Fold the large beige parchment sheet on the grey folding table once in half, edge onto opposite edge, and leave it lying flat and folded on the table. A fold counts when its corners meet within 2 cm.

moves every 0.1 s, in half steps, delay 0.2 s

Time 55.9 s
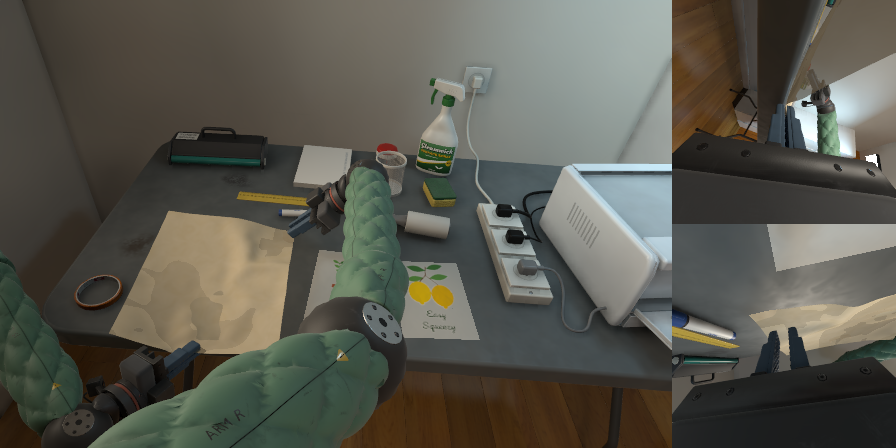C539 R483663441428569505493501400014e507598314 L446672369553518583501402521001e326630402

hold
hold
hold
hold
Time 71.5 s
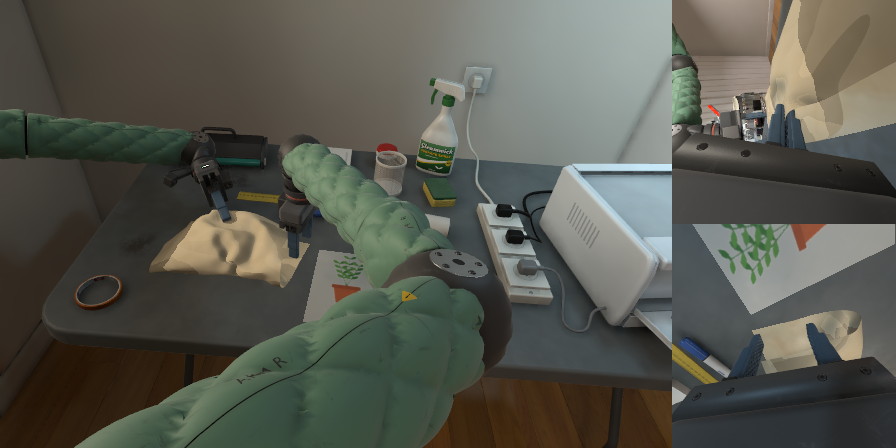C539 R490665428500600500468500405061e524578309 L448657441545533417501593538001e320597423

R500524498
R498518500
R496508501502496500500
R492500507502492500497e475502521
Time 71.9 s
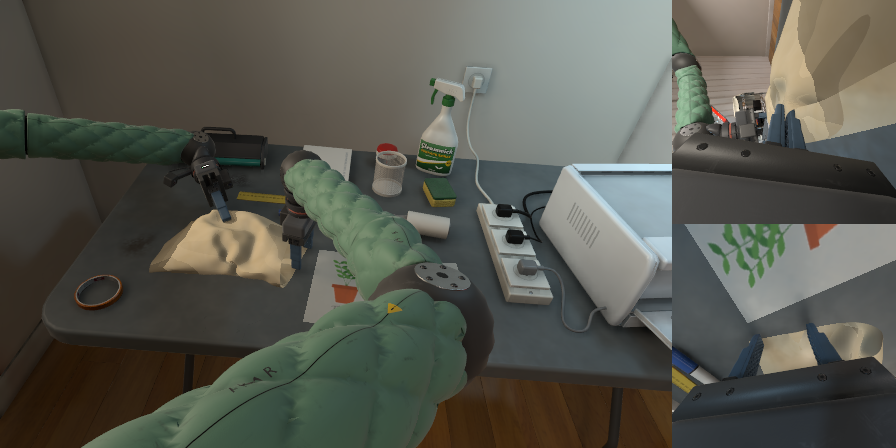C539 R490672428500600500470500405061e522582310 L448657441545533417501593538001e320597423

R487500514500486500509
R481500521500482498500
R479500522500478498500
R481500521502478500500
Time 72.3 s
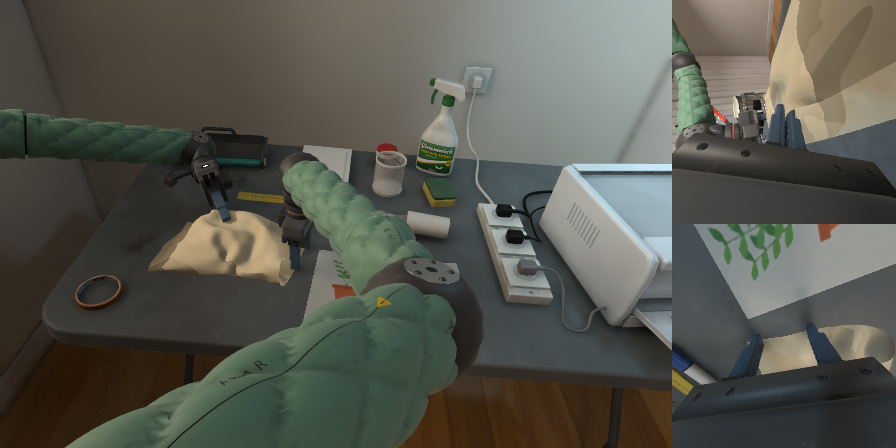C539 R488673431500600500478500402060e519581313 L448657441545533417501593538001e320597423

R487500516502484500500
R490500508500490500500
R493500503
R498500500502498500500
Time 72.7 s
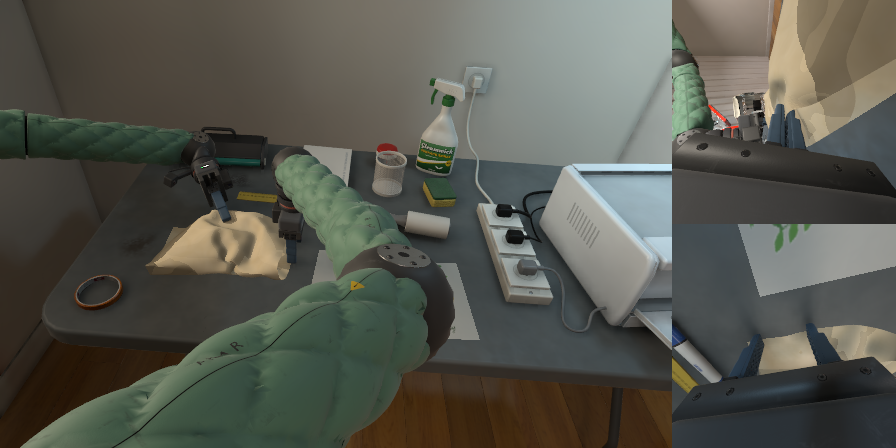C539 R485673435500600500491500400060e514581317 L448657441545533417501593538001e320597423

hold
hold
hold
L500500500510500500500
L500508502520500500500
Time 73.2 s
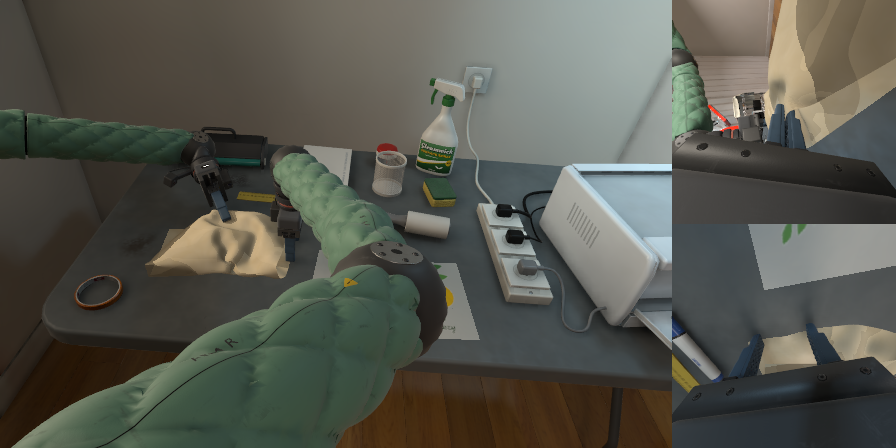C539 R484673436500600500493500400060e514581317 L448657441545533417501593538001e320597423

L499516504529500500500
L499524506533498499500
L501530506535498499500
L499532506533500499500
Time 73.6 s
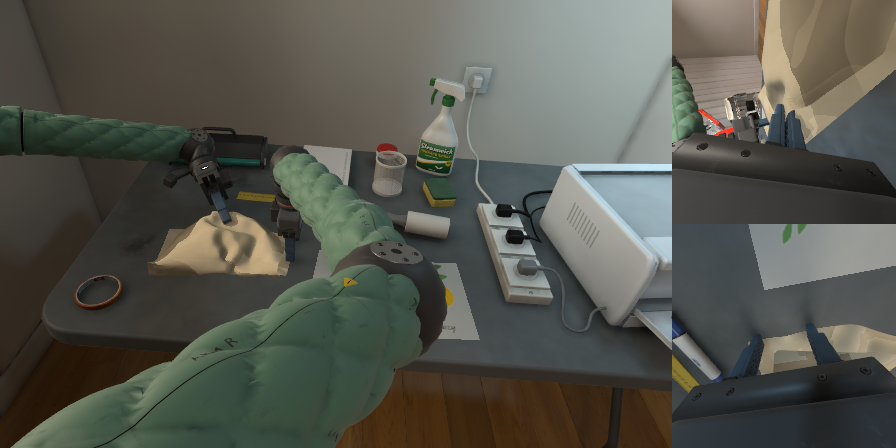C539 R484673436500600500493500400060e514581317 L448660442546546424501585552001e317595423

L499530506529500500500
L499524504520498500500
L500518500514498501500
L500514498508500500500
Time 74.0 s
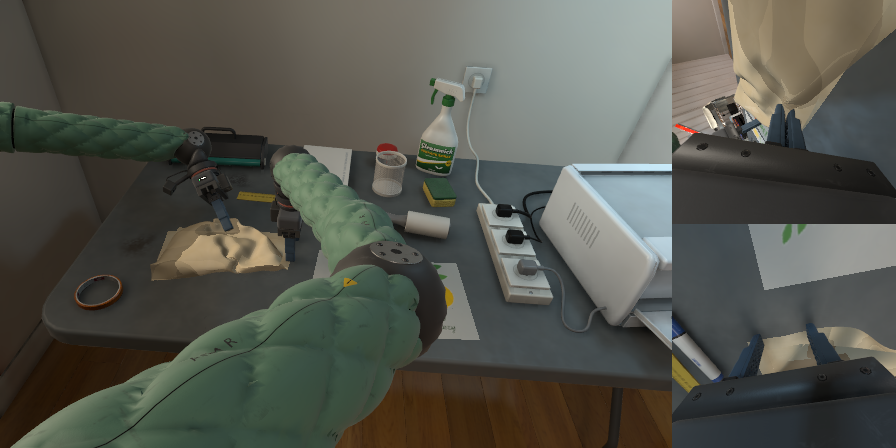C539 R484673436500600500493500400060e514581317 L448667443546561436502572570001e315593423

L500508498
L498502498502500500500
hold
hold
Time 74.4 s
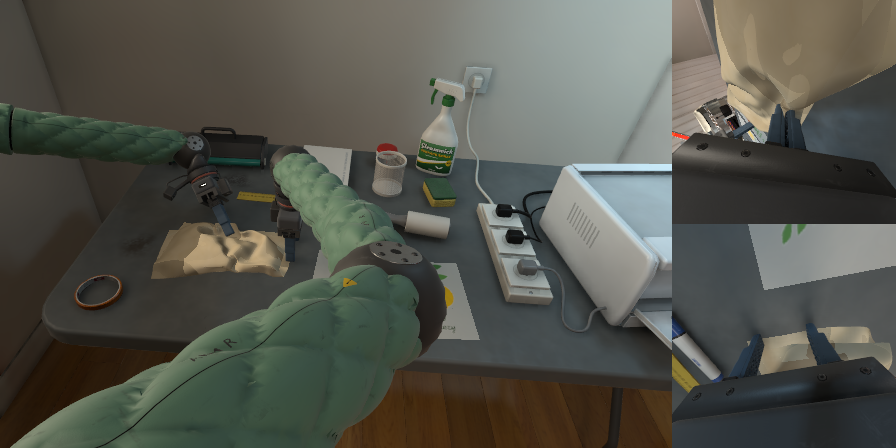C539 R484673436500600500493500400060e514581317 L448670444547564439502569573001e315594423

R501480494
R504462493500504498500
R504454493500518498500
R500454492500532500500
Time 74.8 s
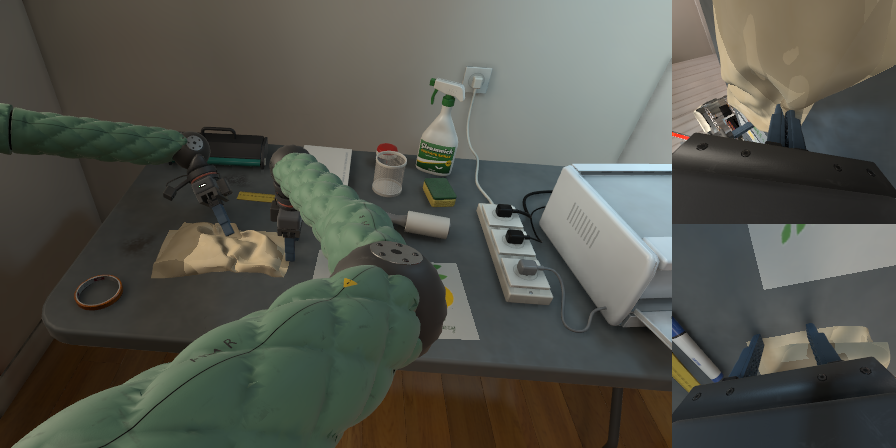C539 R484670436500600500493500400060e516579316 L448670444547564439502568573001e314594423

R498456489502538502500e503488505
R495460487500538500500e502488502
R493464484500538500500e502492502
R489464483500538500500
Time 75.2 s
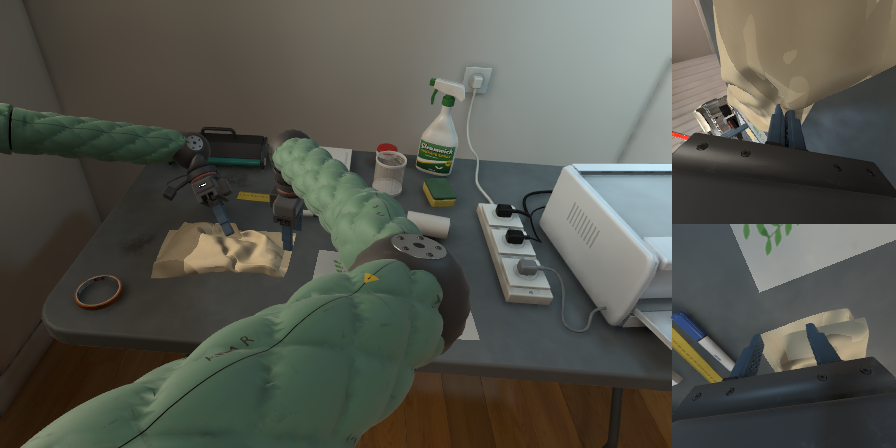C539 R484661434500600501469501405060e520575315 L448670444547564439502568573001e314594423

R490466481500538500500
R486470481500538500494
R482474478500538502500
R478476477500538502491
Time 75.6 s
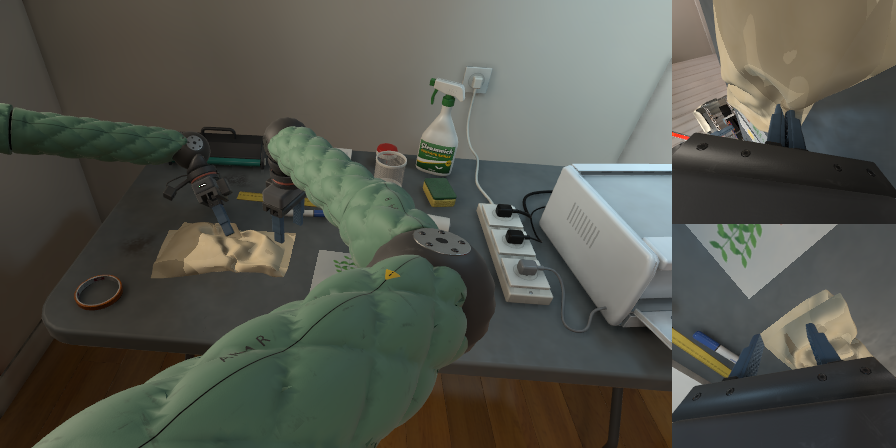C539 R482655431501600501443501418060e523573312 L448670444547564439502568573001e314594423

R475478474500538500500e500500498
R473480474500538500496
R471484473500538500500
R467488473500538500495
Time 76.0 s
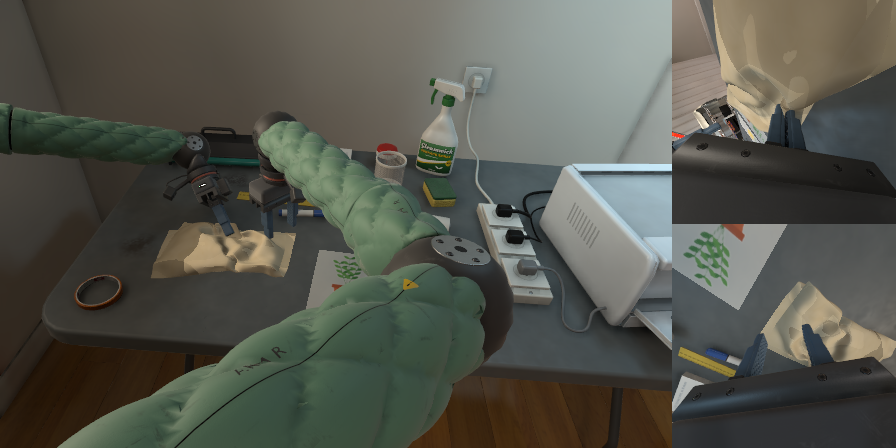C539 R477650426500600501422501437046e526572310 L448670444547564439502568573001e314594423

R463490472500538500500
R461494471500538502496
R458496469500538502500e491514502
R454498468500538500496
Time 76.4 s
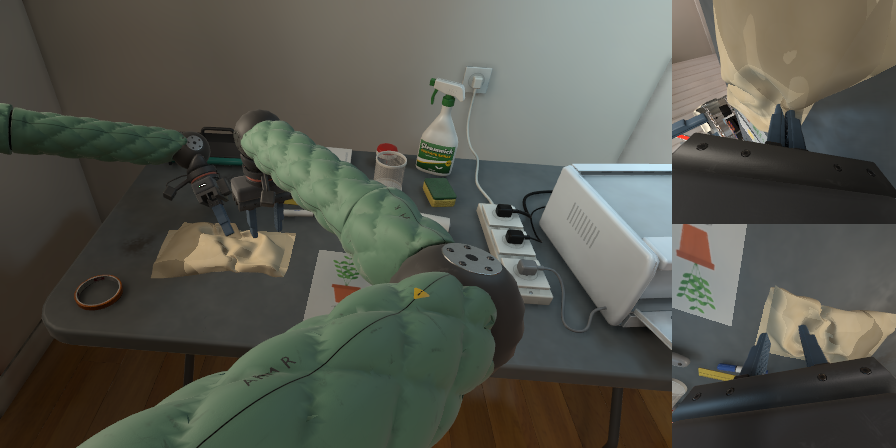C539 R470648421500600501407501462037e527575308 L448670444547564439502568573001e314594423

R451502469500538500500
R449506469500536500497
R454506474500532500500
R463504480500524500500
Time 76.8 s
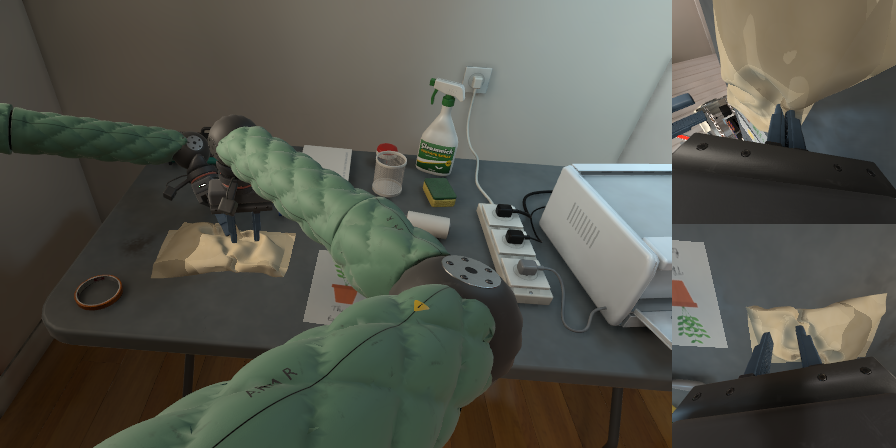C539 R460649414500600501400500491030e526578307 L448670444547564439502568573001e315593423

R480502488500512502500
hold
hold
R500496498500500500500
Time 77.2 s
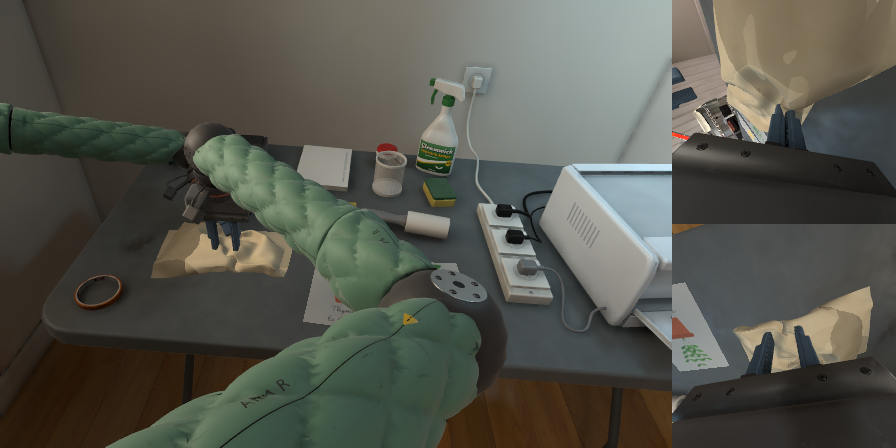C539 R453650411500600500400500505030e525581307 L448670444547564439502568573001e315593423

R500500500500500500520
R504514511
R510530520500500500533e476512519
R509542524
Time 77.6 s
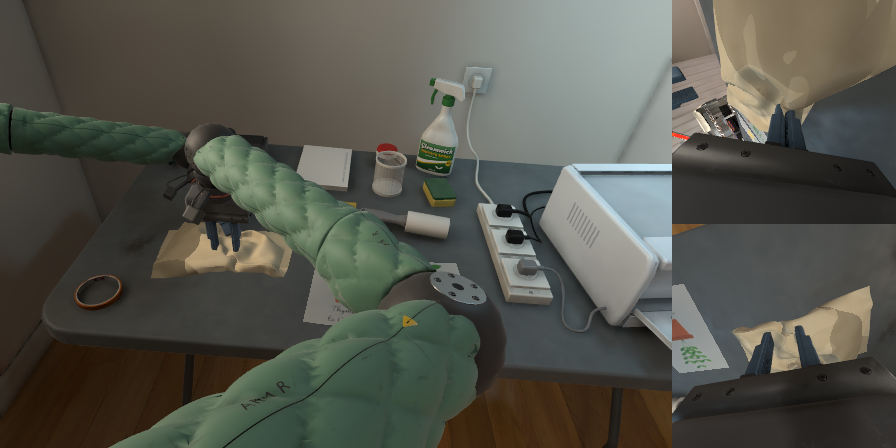C539 R454653413500600500400500505060e524582308 L448670444547564439502568573001e315593423

R504544519500500498504
R500540508
R498534498500500500506
R500530488
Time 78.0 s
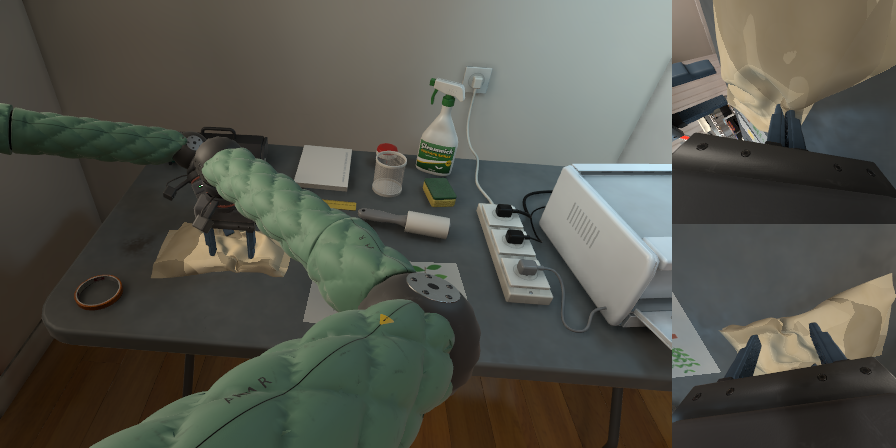C539 R455661417501600500400501505068e520585310 L448670444547564439502568573001e315594423

R501526484500500500507
R501522484
R499522484502500500507
R497520483e494512501
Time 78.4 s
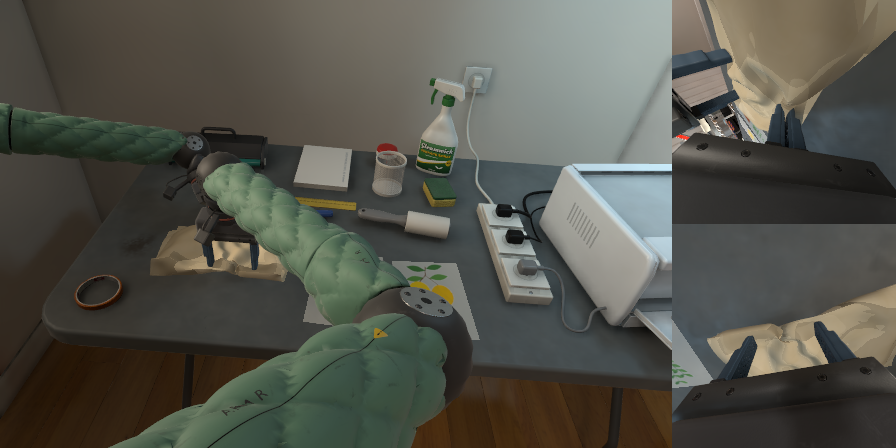C539 R455667414500600500400500505081e520589308 L448670444547564439502568573001e315594423

R497518483500500500508
R499516484
R501514484498500502507
R501512486
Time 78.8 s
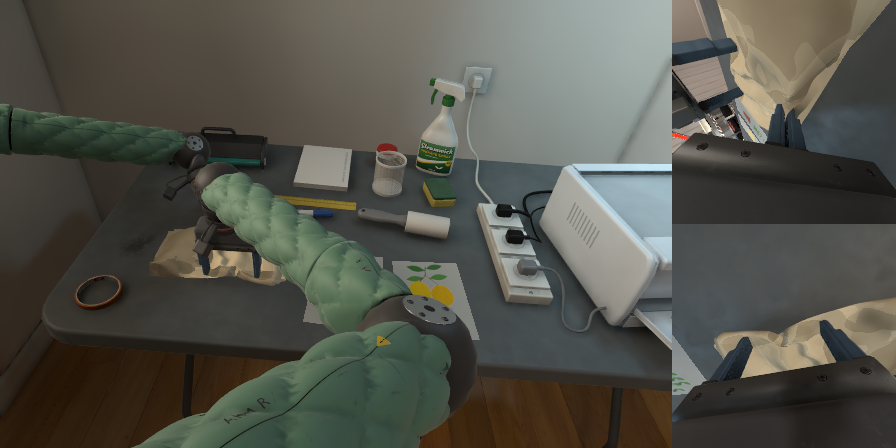C539 R454670412501600501400501505095e521590307 L448670444547564439502568573001e315594423

R500508490500502500508
hold
R501502496
R501502496
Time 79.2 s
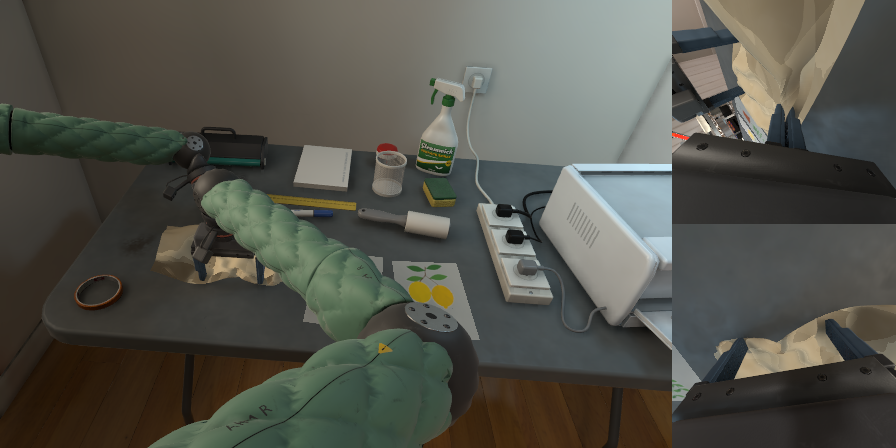C539 R454672410501600500400501505109e521591306 L448670444547564439502568573001e315594423

hold
hold
hold
hold
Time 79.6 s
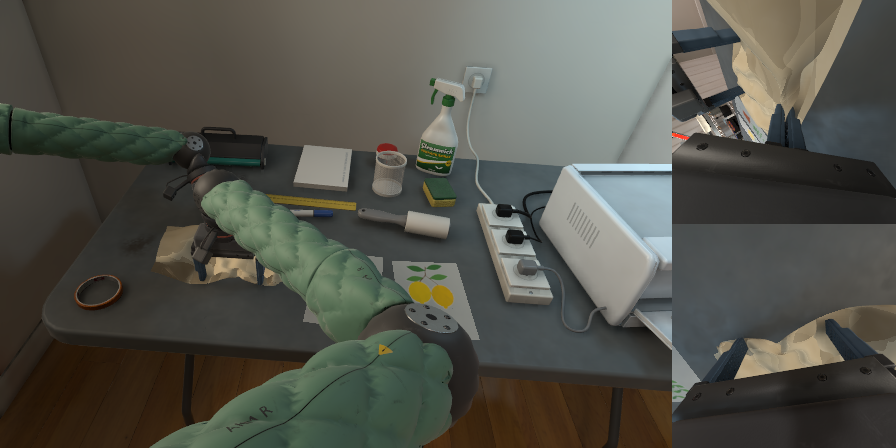C539 R454672410501600500400501505109e521591306 L448670444547564439502568573001e315594423

R501484496500498502500
R503468496500496502490
R506454499500496502500
R507448504500496502490
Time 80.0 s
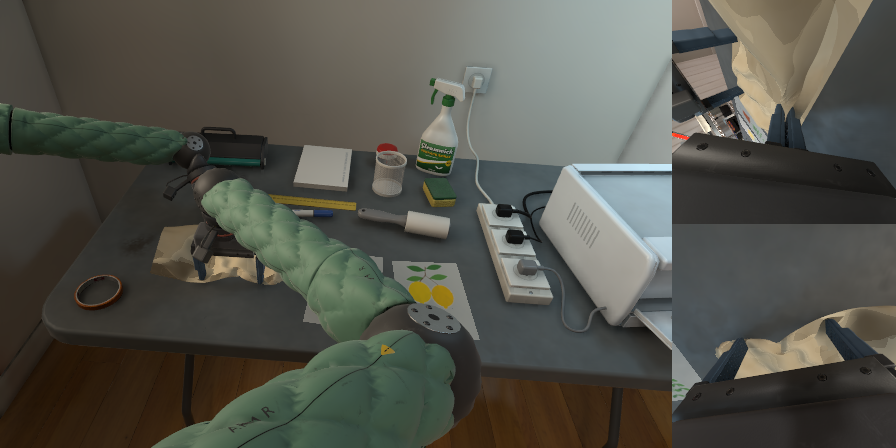C539 R455669410500600500400500504102e522590306 L448670444547564439502568573001e315594423

R511458508500496500470
R512478511500496500464
R509500508
R504518503e486508509
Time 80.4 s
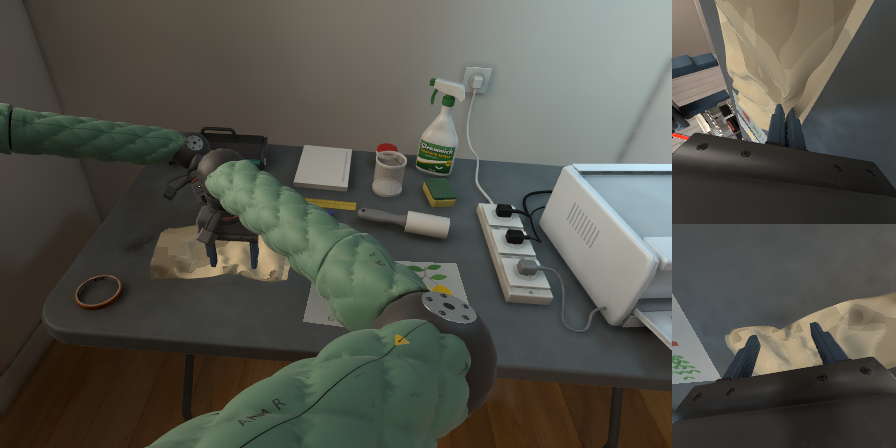C539 R457662412499600500400499501055e524586306 L448670444547564439502568573001e315594423

R500530500e481514510
R500534498e480520508
R499532496e483522505
R499524496
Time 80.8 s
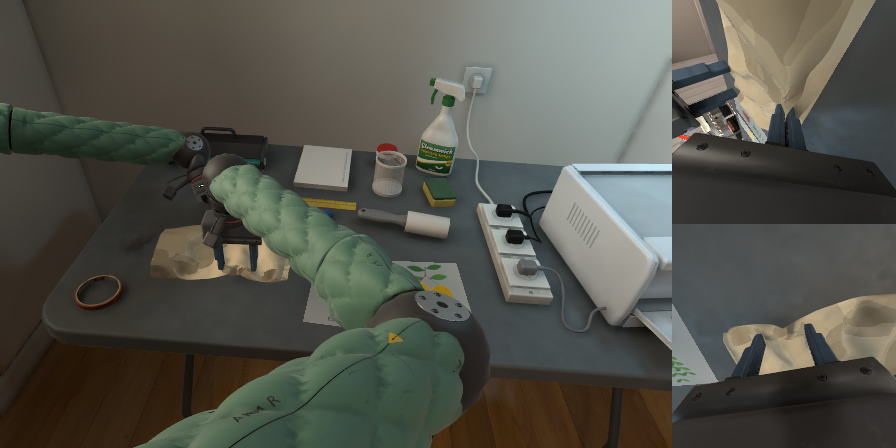C539 R457669413499600500400499500056e522588307 L448670444547564439502568573001e315593423

R501522494
R501518494500500500503
R501512494
R501510494500500500514
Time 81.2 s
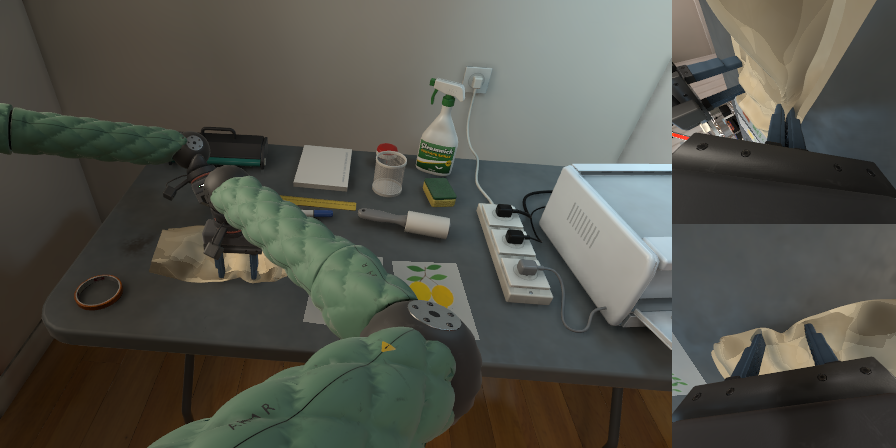C539 R457672413499600500400499500056e522590306 L448670444547564439502568573001e315594423

R502508492
R502504490498500500514
R500504488
R502504490500502500513
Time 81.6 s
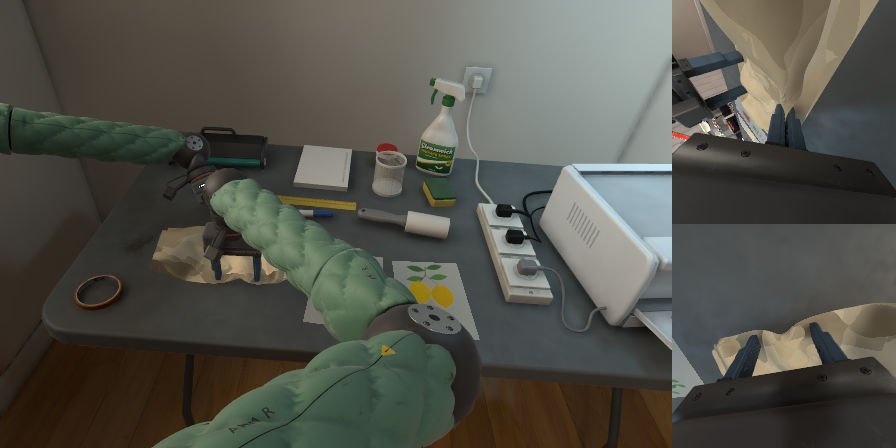C539 R457672412499600500400499500083e522590306 L448670444547564439502568573001e315594423

R502504488
R502504488500500502513
R500504488498500502500
hold
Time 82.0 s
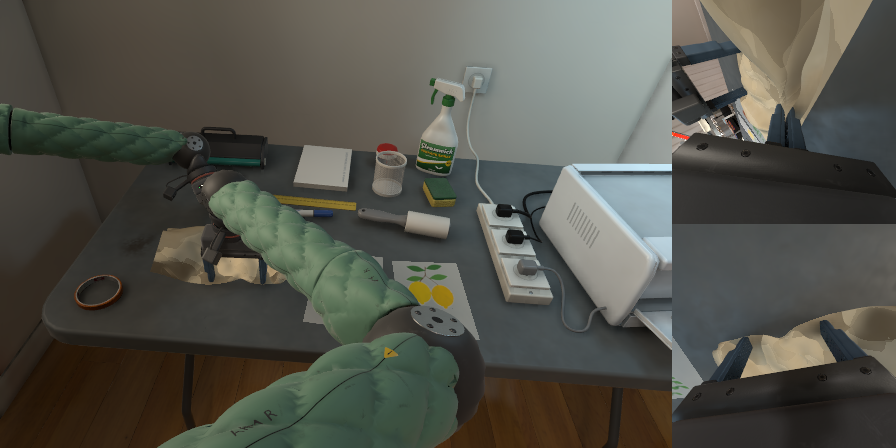C539 R457673410500600501400500500108e523591305 L448670444547564439502568573001e315594423

R499502494
hold
hold
L498502498
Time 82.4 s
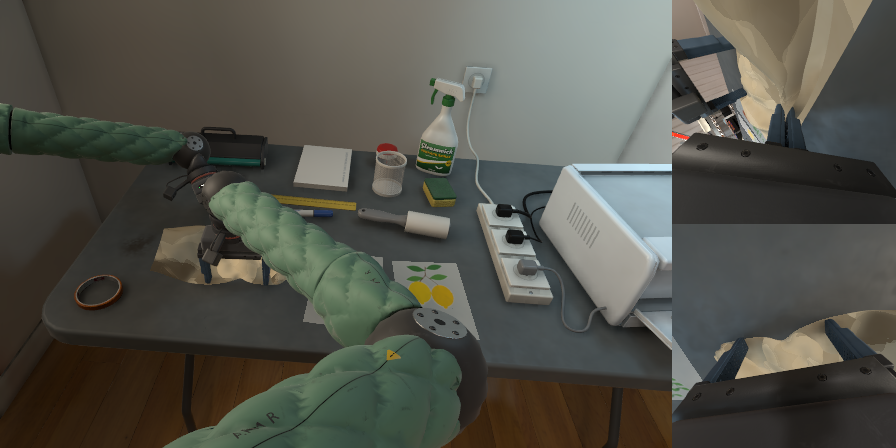C539 R457673410500600500400500500108e523591305 L448670444547564439502568573001e315594423

hold
R501500494
R499490494
R499476494
R499454496
R497436495500498500492e506472509
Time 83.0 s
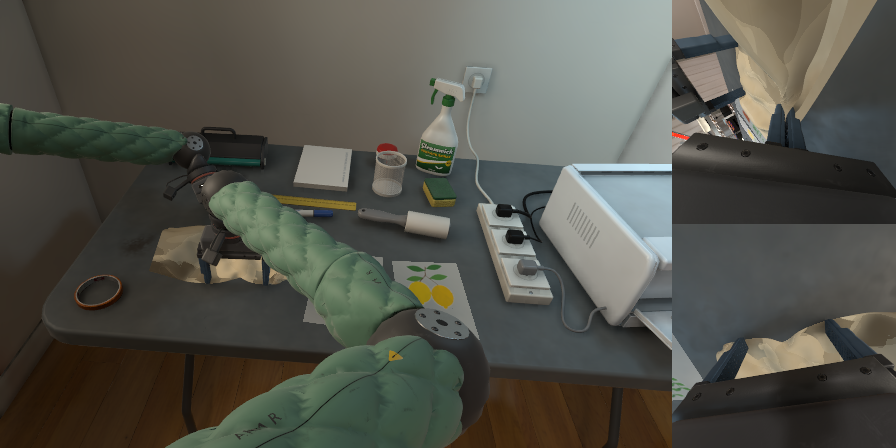C539 R457669409500600500400500500108e524590304 L448670444547564439502568573001e315594423

R487426495e503466515
R477422495500498500482e499468516
R462430494e489476522
R454444496500500500490e480484527
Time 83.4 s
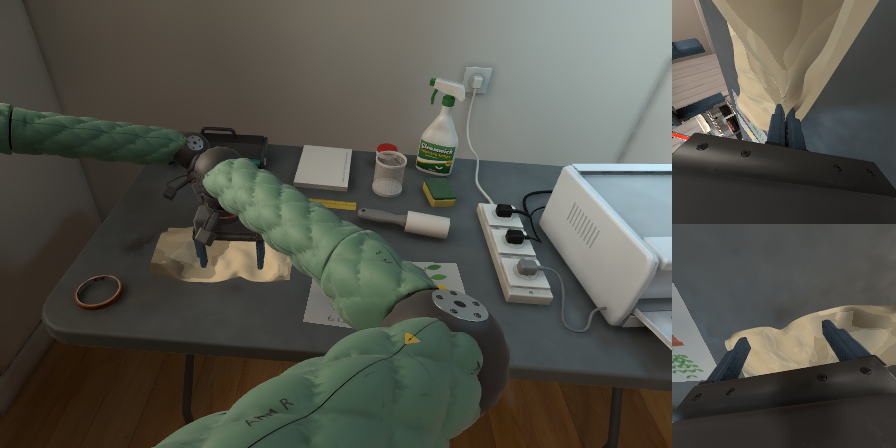C539 R454654409500600500400500499090e526583306 L448670444547564439502568573001e315594423

R447462497e474492527
R453478498
R472488496
hold
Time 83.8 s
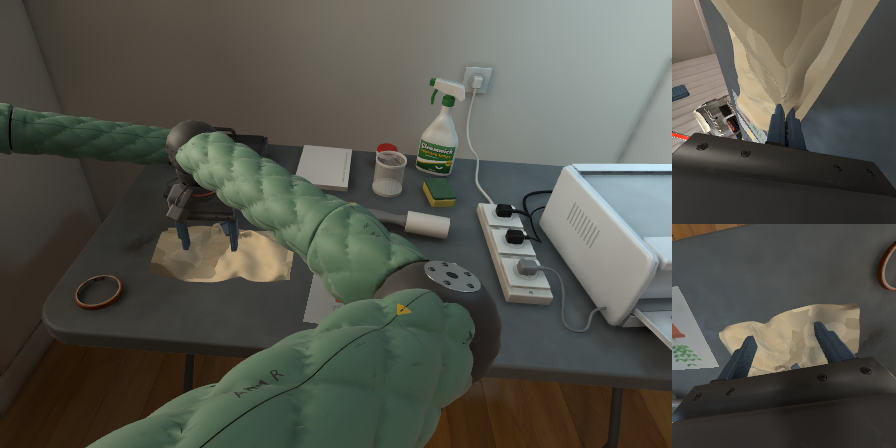C539 R444647409500600500400500499080e523579310 L448670444547564439502568573001e315594423

hold
hold
hold
hold
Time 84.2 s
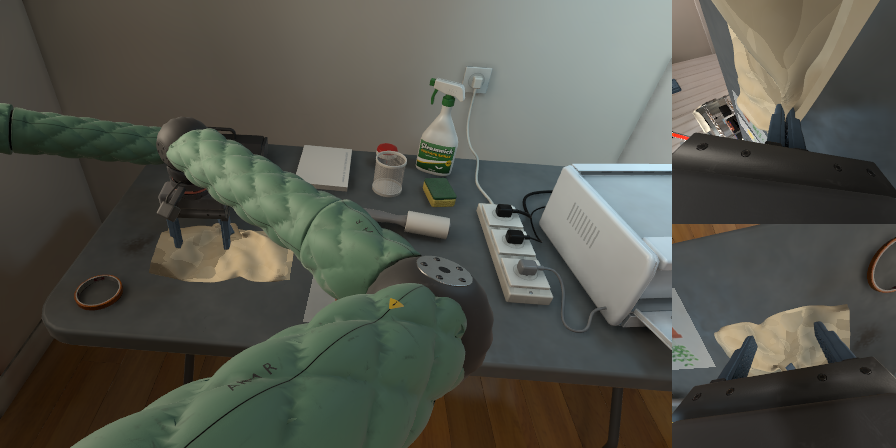C539 R443647408500600500400500499080e523579311 L448670444547564439502568573001e315593423

R498498500
hold
hold
R496498499500500500485
R471500502
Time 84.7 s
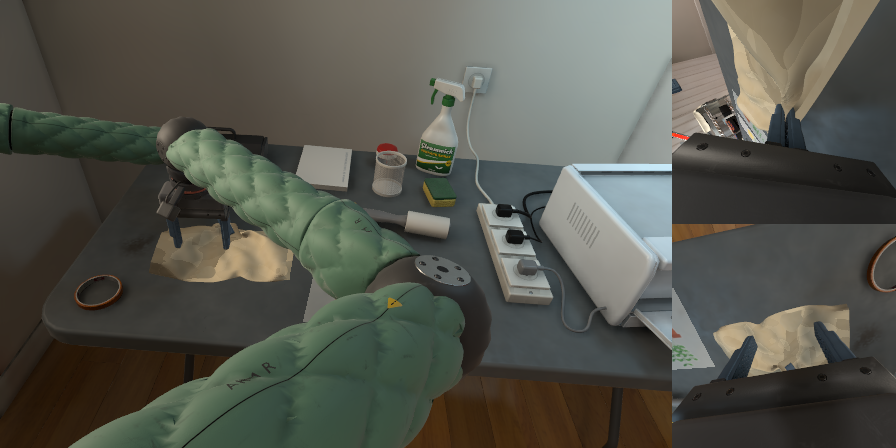C539 R443647409500600500400500499080e522579311 L448670444547564439502568573001e315594423

R446504505502498500472
R431520506
R434536505
R453546502
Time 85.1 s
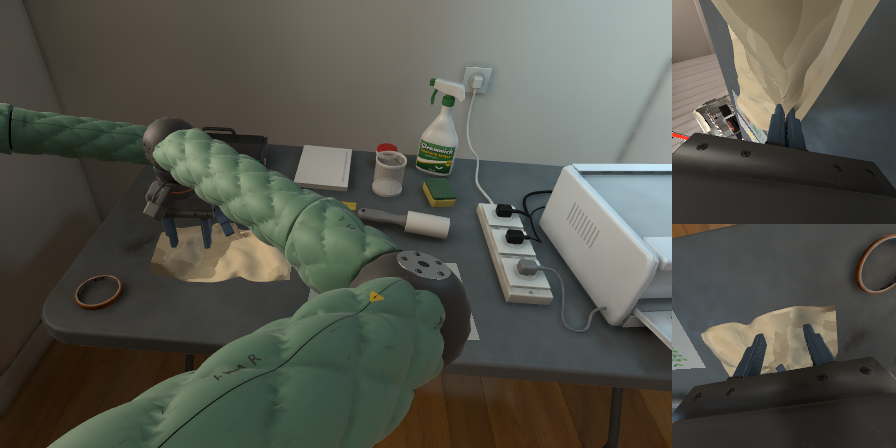C539 R433650410499600500400499498052e516582315 L448670444547564439502568573001e315594423

R469548502e462528517
R482546498e471522512
R490540498500500500497
R495534495
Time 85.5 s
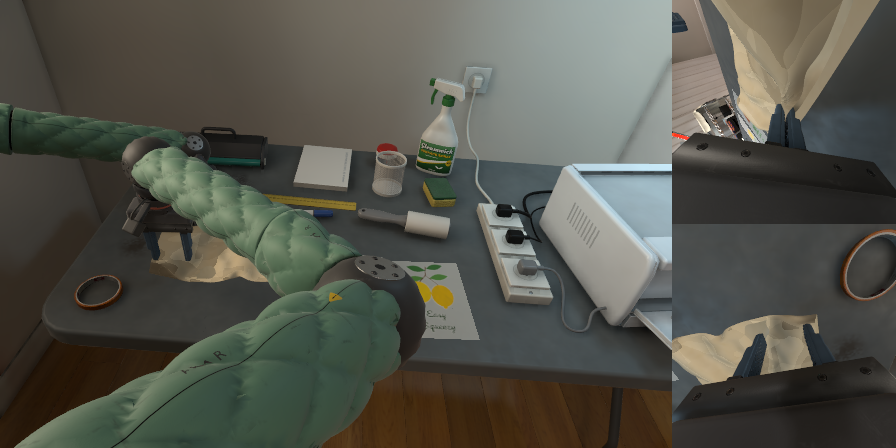C539 R425660411499600500400499498052e509587318 L448670444547564439502568573001e315594423

R493530494
R493526496
R495524497
R495518495
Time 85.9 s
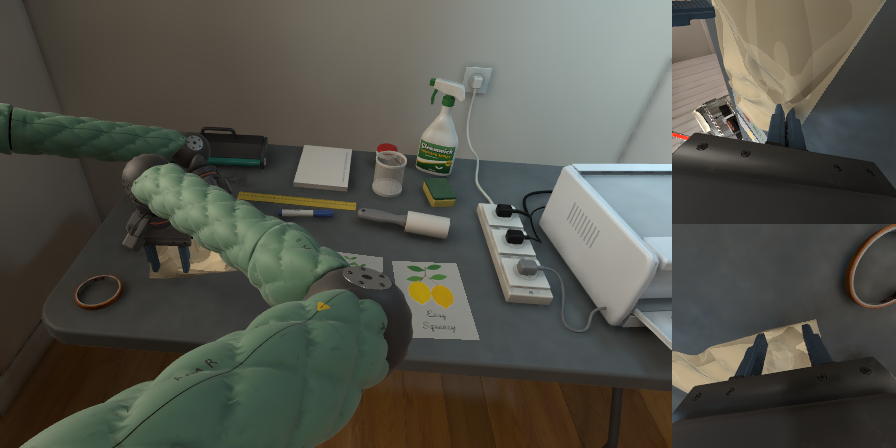C539 R424668411499600500400499498049e507591317 L448670444547564439502568573001e315594423

R497514495
R497512495
R497510495
R498506498
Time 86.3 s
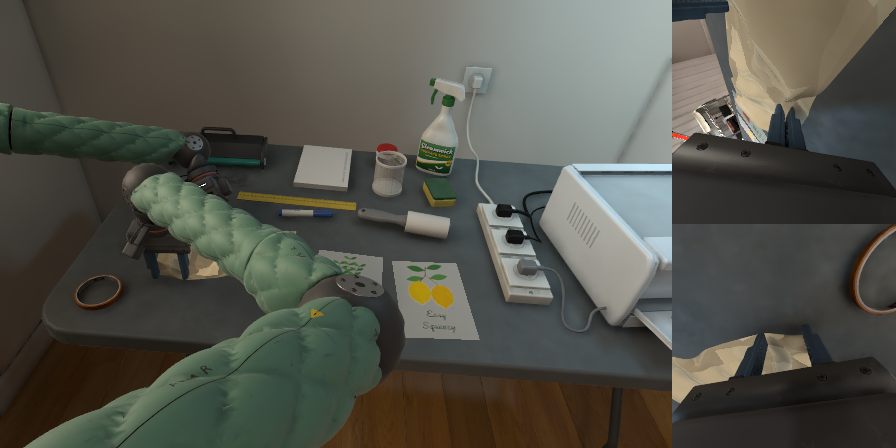C539 R423671410500600500400500498049e506593317 L448670444547564439502568573001e315594423

R498504498
hold
hold
R499490494500506500500
R500476492500510500500
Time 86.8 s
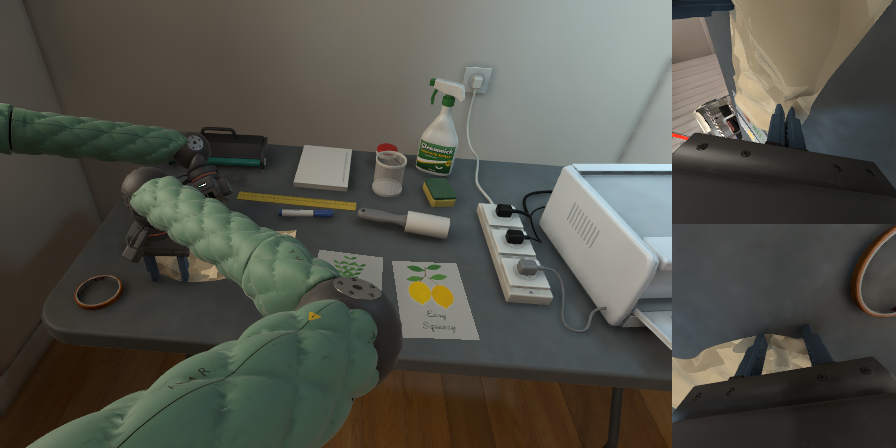C539 R423672410500600500400500498049e506594317 L448670444547564439502568573001e315594423

R500456492
R499440494500502500496e506474509
R500434502e503468513
R500434510500500500491e497470516
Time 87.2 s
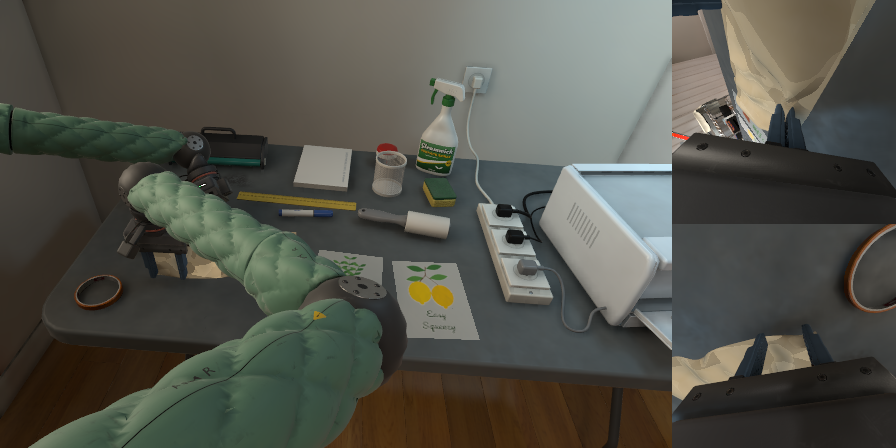C539 R423666409500600500400500502049e508590317 L448670444547564439502568573001e315594423

R498450518
R495468523
R494484517
hold
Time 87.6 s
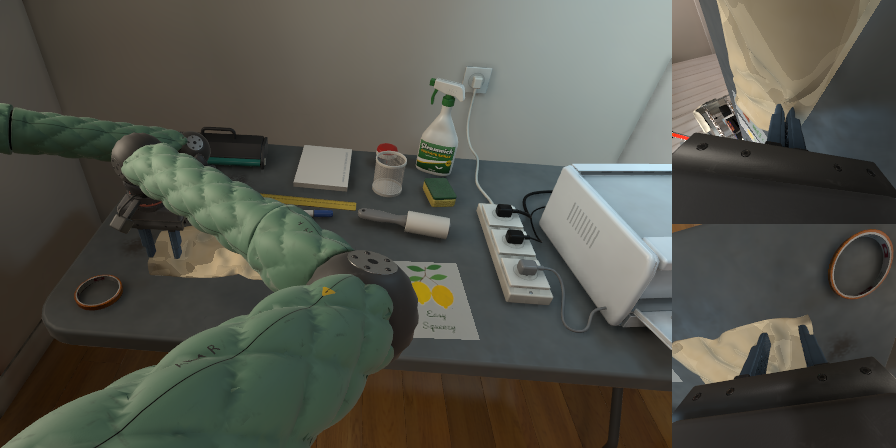C539 R423655412500600500400500502040e507585320 L448670444547564439502568573001e315594423

L499502496
hold
hold
hold
R505500495502504511506
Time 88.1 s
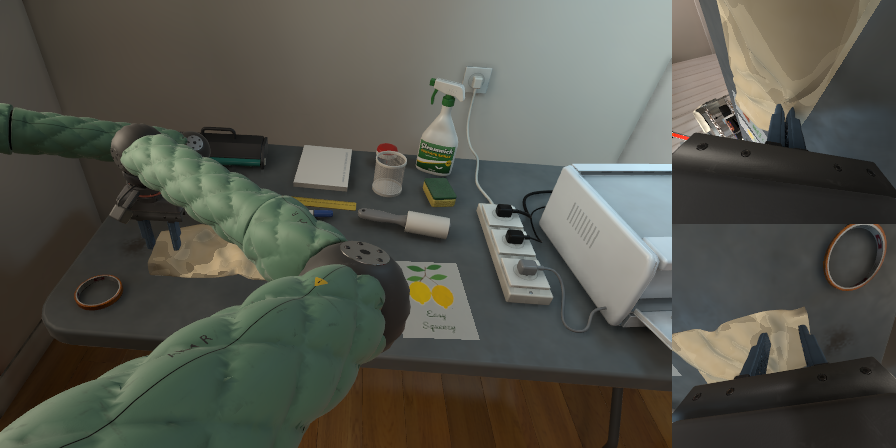C539 R422654414500600500400500502040e507585321 L448670444547564439502568573001e315594423

R509506494504506521516
R514510491504508529500
R512514492503510533525
R511518494505510536500
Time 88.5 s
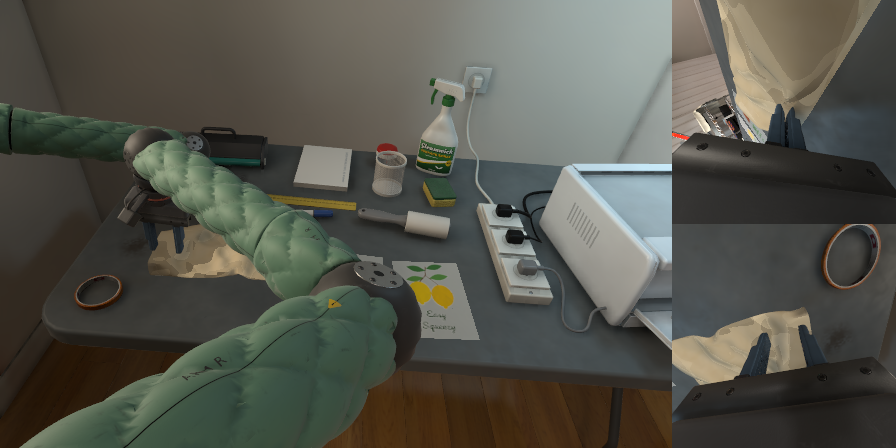C539 R424655413487599502401486506056e511591314 L448670444547564439502568573001e315594423

R509522494505510536500
R505524495503510533500
R505526497503510533500e501560455
R501524496504508529500e496552462
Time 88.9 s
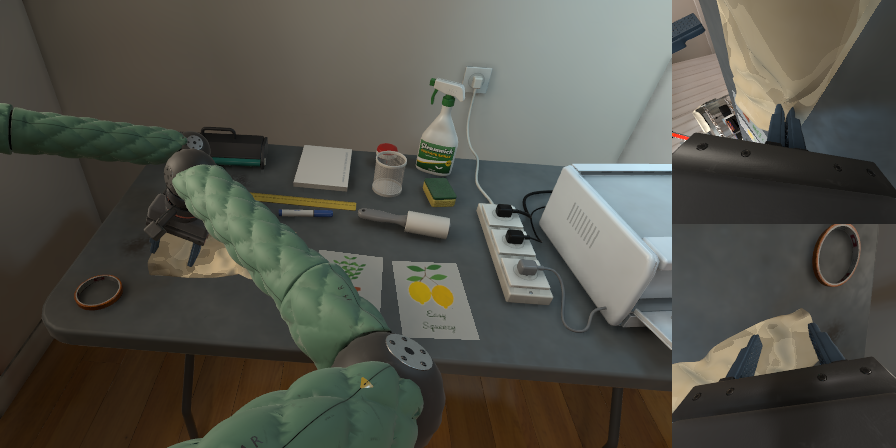C539 R426660412462592507409461513065e516604302 L448670444547564439502568573001e315594423

R501520496503506523500
R498514498501504513500
R500514498
R500510498501500496500
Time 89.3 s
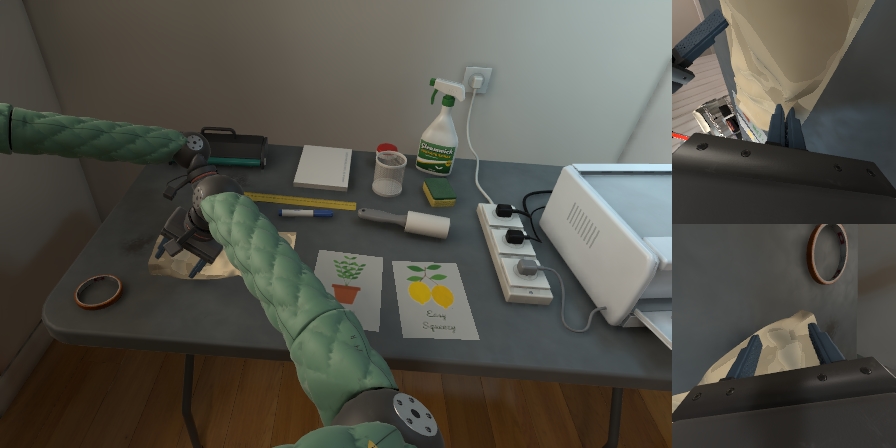C539 R426665412447584510417446516065e516613295 L448670444547564439502568573001e315594423

R498508498500500492500
R496506497497498483500
R496508497495496476500
R495510497494494470500
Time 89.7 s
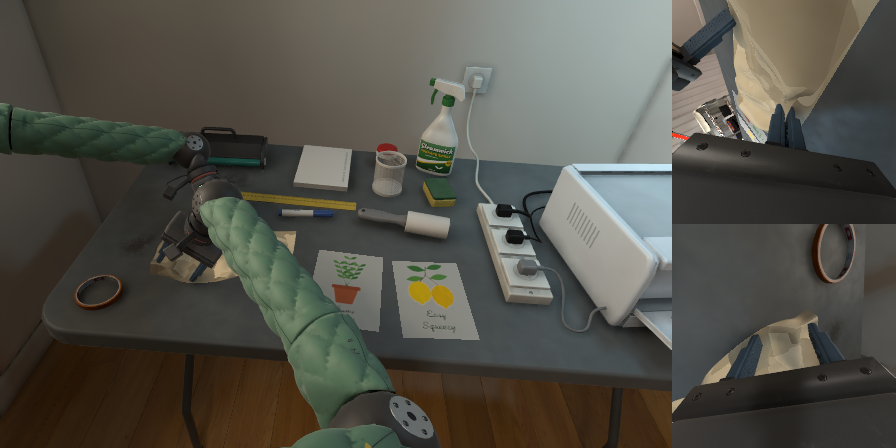C539 R426668412455589509413454516065e515611297 L448670444547564439502568573001e315594423

R495512497494492468500
R495512495496492469500
R495512493496492469500
R497510495496490473500
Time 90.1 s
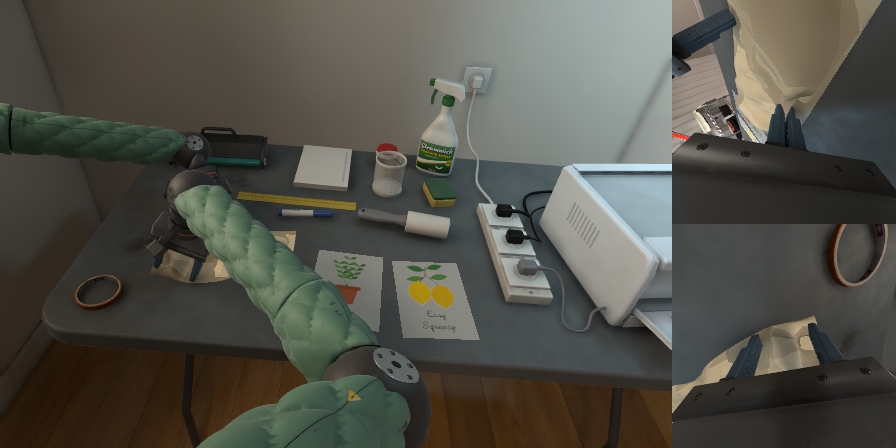C539 R425670412473596504405473513065e512603306 L448670444547564439502568573001e315594423

R499508496497492477497e473472539
R499508494498494479496
R499506494500494482509
R499504496499496484500
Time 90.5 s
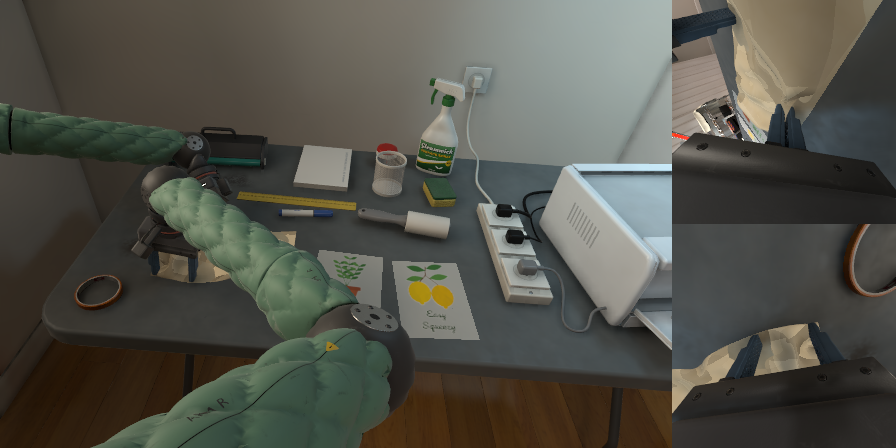C539 R425672411491600501401491508062e508597313 L448670444547564439502568573001e315594423

R498504498499498487500
hold
hold
hold
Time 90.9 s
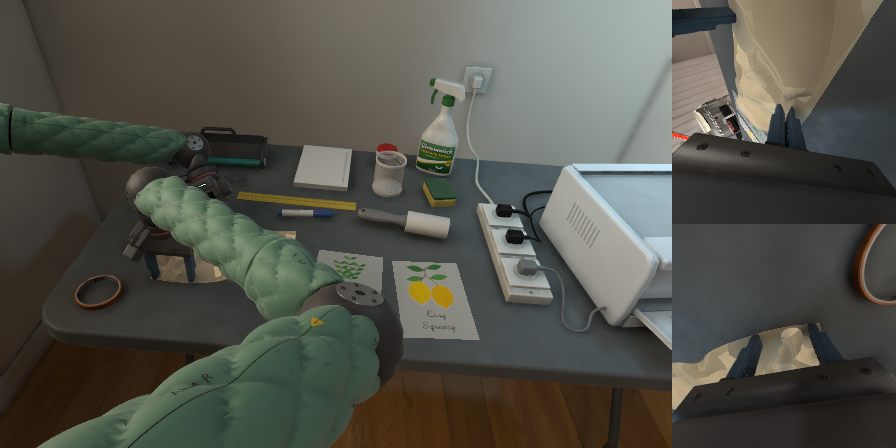C539 R424673411500600500400500506064e506595317 L448670444547564439502568573001e315594423

hold
hold
L499494496500500500510
L499484496500500500518
L500480498e509494506
